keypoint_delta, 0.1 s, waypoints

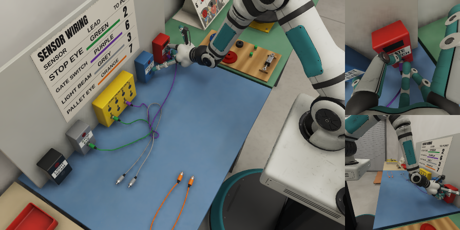R -15 895 960, -64 49 59, 58 81 -5, 12, tips 0 -18 147, 113 -36 129, 0 13 144, 11 0 132, -113 -37 129. Base. Camera 958, -1 82 58, 100 1 0

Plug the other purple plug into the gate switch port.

R504510497482463502500502504t500490504i500500500m473487475r512501491l500500500 B500500500
